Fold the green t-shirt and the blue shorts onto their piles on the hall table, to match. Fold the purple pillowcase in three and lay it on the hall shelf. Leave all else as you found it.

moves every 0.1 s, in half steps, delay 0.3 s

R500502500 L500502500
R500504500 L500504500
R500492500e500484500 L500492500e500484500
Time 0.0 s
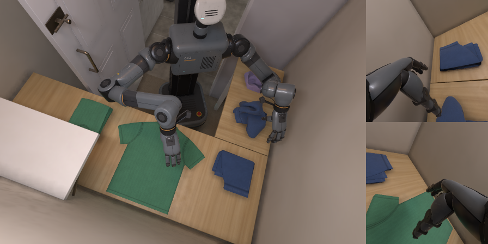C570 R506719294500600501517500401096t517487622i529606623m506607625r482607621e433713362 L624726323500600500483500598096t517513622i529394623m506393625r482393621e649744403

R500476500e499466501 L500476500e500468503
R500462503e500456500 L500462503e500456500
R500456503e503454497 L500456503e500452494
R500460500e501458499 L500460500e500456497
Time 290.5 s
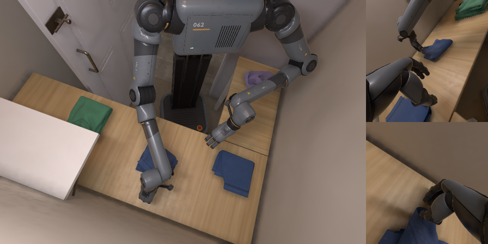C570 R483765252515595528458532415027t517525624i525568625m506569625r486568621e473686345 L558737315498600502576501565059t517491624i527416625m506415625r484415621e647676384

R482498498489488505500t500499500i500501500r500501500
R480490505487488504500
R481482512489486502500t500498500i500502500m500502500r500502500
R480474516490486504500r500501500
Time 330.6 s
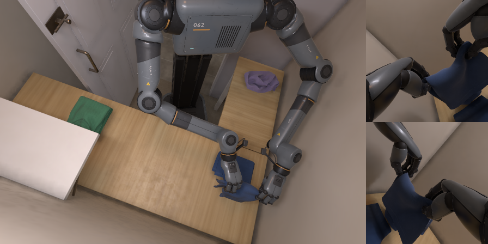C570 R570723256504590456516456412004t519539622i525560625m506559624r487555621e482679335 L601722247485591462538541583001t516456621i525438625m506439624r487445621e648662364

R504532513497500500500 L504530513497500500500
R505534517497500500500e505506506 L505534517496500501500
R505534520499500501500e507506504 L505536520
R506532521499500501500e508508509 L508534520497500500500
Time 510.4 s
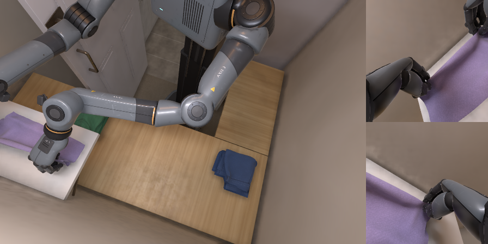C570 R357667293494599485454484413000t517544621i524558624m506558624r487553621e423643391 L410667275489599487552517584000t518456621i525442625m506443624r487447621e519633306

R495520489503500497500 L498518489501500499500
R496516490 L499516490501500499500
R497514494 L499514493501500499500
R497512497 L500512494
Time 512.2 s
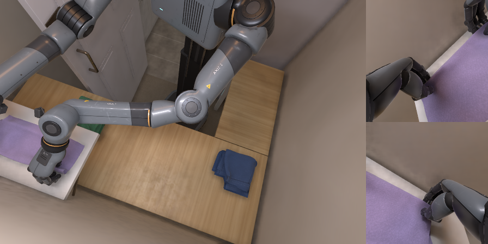C570 R355672287495599488454487412013t517533623i525562625m506562624r486560621e423635384 L408672269491599490552513584014t517468624i525438624m506437625r486440621e516632308

Lt500501500
R501506499t500499500i500501500r500502500 Lt500501500i500499500m500499500r500499500
R501502499t500499500 L500502500
R500494500t500498500i500501500m500501500 L501494501499500501500t500501500i500499500m500499500r500499500
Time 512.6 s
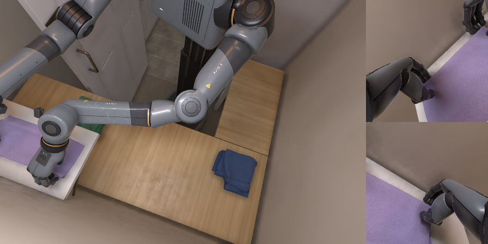C570 R355672287495599488454487412028t517525623i526569625m506569624r485569621e423634384 L408672269491599490552513584028t517476623i526431624m506431625r485431621e515632309

R500484503497500503500 L501484501497500503500r500499500e507490490
R500476503496500504500i500501500m500502500r500501500 L503478500497500503500t500501500i500499500m500499500r500499500
R501476504494500503500 L501474501496500501500r500499500
R503476503494500503500t500498500i500502500r500502500 L501474504494500503500t500502500i500498500m500498500r500498500
R501476504494500503500 L503474506493500504500
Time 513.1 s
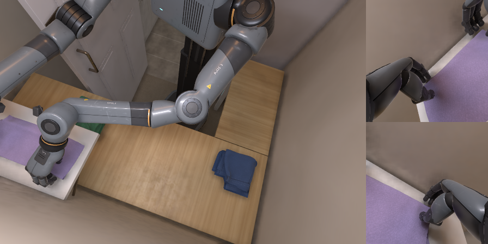C570 R355669287495599487454486412030t517523623i526570625m506570624r485570621e423635384 L408669269490599489552514584030t517476623i526430624m506430625r485430621e516631308

R503478509494500503500t500497500i500502500m500502500r500502500 L505478509494500503500t500503500i500497500m500498500r500498500
R505478514494500503500t500498500 L508478514496500504500
R509476519493500504500t500497500i500503500m500503500r500503500 L509478519493500504500t500503500i500497500m500497499r500497500
R513480523493500504500i500502500 L511478520493500504500m500498499
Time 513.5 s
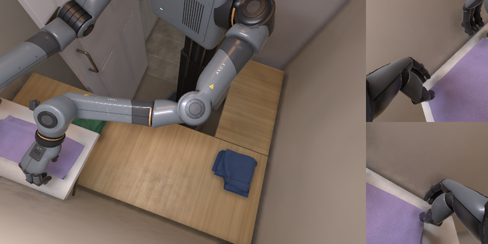C570 R355662287492598483455481413033t517522623i526572625m506571624r485572621e422637387 L408662270488598485552519583033t517478623i526428624m506428625r485428621e518629306

R512484522494500503500 L511482520494500503500m500498500
R507494513 L507494513
hold
L500510497500500500500
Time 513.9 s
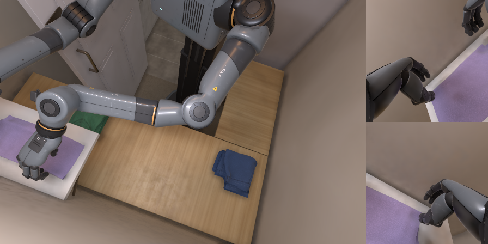C570 R357655291489597477455474414040t517519623i526575625m506575624r485575621e422643393 L410654274484597480551525582039t516481623i526425624m506425624r485425621e521630304

hold
hold
R501506501
L500506503
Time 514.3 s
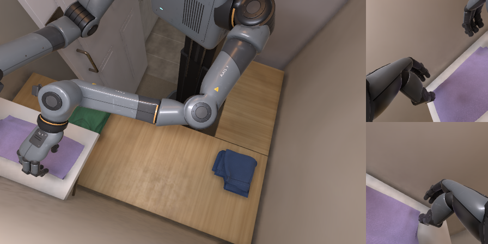C570 R357654292489597476455474414040t517518623i526575625m506575624r485576621e422644393 L411653275484597479551526582040t516481623i526425624m506425624r485425621e521630304

R500504503 L500506503
hold
R500508500
hold
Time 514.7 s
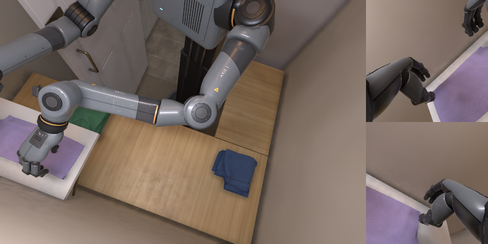C570 R357654292489597477455474414040t517518623i526575625m506575624r485576621e422644393 L411653275484597479551526582040t516481623i526425624m506425624r485425621e521630304

hold
R507506502i500501500m500501500 L506506500t500501500
R514504506t500498500i500503500m500503500r500502500 L510504502t500503500i500498500m500498500r500498500
R524502511497502500500 L518504502499502501500
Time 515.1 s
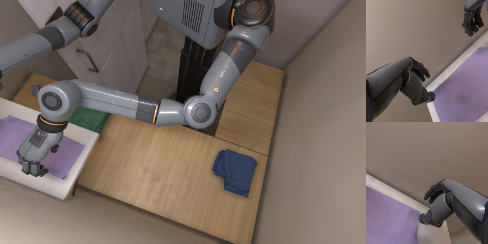C570 R357654293489597477455474414040t517518623i526575625m506575624r485576621e422644393 L411653275484597479551526582040t516481623i526425624m506425624r485425621e521630304

R532502514t500497500i500502500r500502500 L527502502t500503500i500497500m500497500r500497500e529502484
R542502518t500496500i500503500m500503500r500503500 L537498504499502501500t500503500i500497500m500497500r500497500
R550500521499502499500 L542496504r500497500
R557498523t500495500i500505500m500505500r500505500 L547496503500504503500t500505500i500495500m500495500r500495500
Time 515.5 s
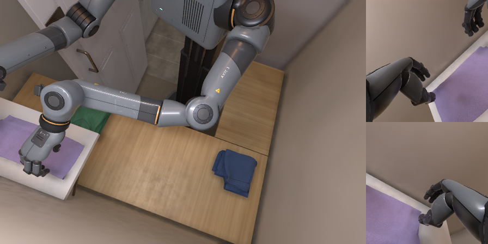C570 R361653294489596475454473415044t516517623i526577625m506577624r485577621e424648396 L414653275483596479552527581044t516484623i526423624m506423624r485423621e525631302

R562498524497502500500t500498500i500502500m500502500r500502500 L551494504t500502500i500498500m500498500r500498500
R566496526497504500500t500493500i501506500m500506500r499507500 L555496503499504501500t500507500i501493500m500493500r499494500
R570498528t500498500i500502500m500502500r500502500 L558494500499506501500t501502500i500498500m500498500r500498500
R575498531499502499500t500493500i501506500m500507500r499507500 L559494502499506501500t501507500i501494500m500494500r499494500
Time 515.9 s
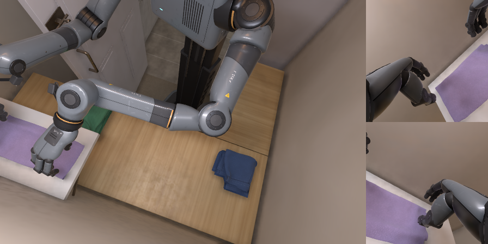C570 R371651298489596474453472416051t516513623i527580625m506581624r484580621e427653400 L422650275482596478553528580050t516487623i527420624m506420625r484419621e533632299

R578498531497504500500t500498500i500502500m500502500r500502500 L562494505499504501500t500502500i500499500m500499500r500498500
R578496533497504500500t501493500i501507500m500507500r499506500 L563494506499504501500t500507500i501494500m500494500r499493500e564496492
R577494532497502500500t501498500i500502500m500502500r500502499 L562494505499504501500t500501500i500498500m500498500r500498500
R574494532499502499500t500493500i501506500m500506500r499506499e512516530 L559494505499504501500t500506500i501494500m500493500r499494500
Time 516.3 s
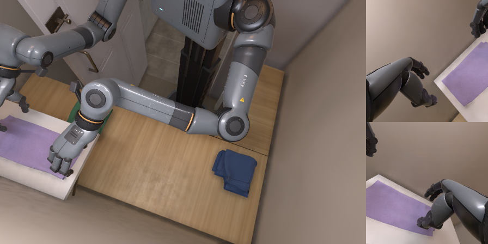C570 R386649304488595472451470418061t516508623i527585625m506586624r484586622e434661405 L434647276479595478555530578061t517492623i527415624m506414625r484415621e546634296

R570498530499502499500t500498500i500502500m500502500r500502500e502512531 L555494503500504503500t500502500i500498500m500498500r500499500
R564498527499502499500t500493500i501507500m500507500r499507500e511512523 L552494503500504503500t500507500i501494500m500494500r499494500
R562498524499502499500t500498500i500502500m500502500r500502500 L548494504500504500500t500502500i500498500m500498500r500498500
R559498522500502500500t500493500i501507500m500507500r499507500 L545496504500504500500t500506500i501494500m500494500r499493500
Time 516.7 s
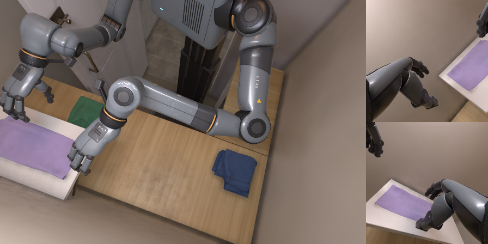C570 R403646311487595470449468420072t517503623i528591625m506591624r483591621e440667411 L448644277477594477557532575070t517497623i528410625m506409625r483409621e560634295

R553500521500502500500t500498500i500502500m500503500r500503500 L544498503499504501500t500502500i500498500m500498500r500498500
R543502520499502499500t500493499i501506499m500507500r499507500 L537500501t500507500i501493500m500493500r499493499
R534504515t500497500i500503500m500503500r500503500 L530502502500502500500t500502500i500498500m500497500r500498499
R521506511500500500500t500493498i501506499m500507500r499506500 L518504502t500506499i500495500m500493500r499493500
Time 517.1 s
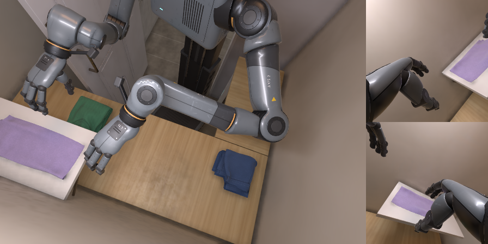C570 R417643317486594469447466422084t517496624i528597625m506597624r483597621e444670415 L459641278474594477559534573081t517502624i528404625m506404625r483404622e572632296

R511508506i500504499r500505500 L510506502t501505499i501495499m500494500
R504508502500500500500 L504508499500500500500r500495500
L501508499
hold
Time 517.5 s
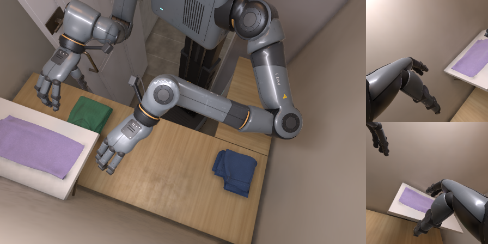C570 R425642321486594468447466423096t516490623i529604624m506603625r482603621e447671417 L466640278473594477560535572093t516508623i529399625m506398625r482398621e580631298

hold
hold
hold
hold
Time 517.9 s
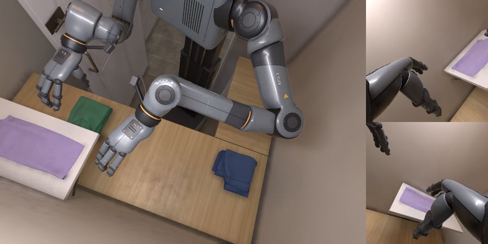C570 R425642321486594468447466423096t516487622i529606624m506607625r482607621e447671417 L466640278473594477560535572096t517513622i529394623m506393625r482393621e581631298

hold
hold
R500508500
hold
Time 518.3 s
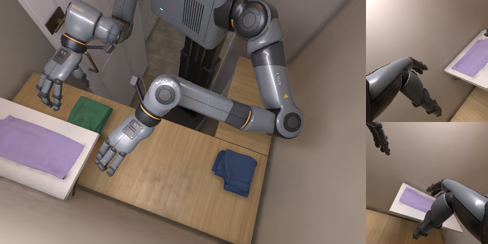C570 R425642321486594468447466423096t516487621i529606623m506607625r482607621e447671417 L466640278473594477560535572096t517513622i529394623m506393625r482393621e581631298

hold
hold
hold
hold
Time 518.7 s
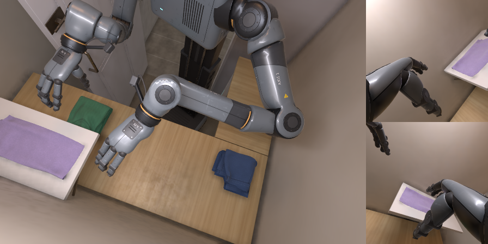C570 R425642321486594468447466423096t516487621i529606623m506607625r482607621e447671417 L466640278473594477560535572096t517513622i529394623m506393625r482393621e581631298

done
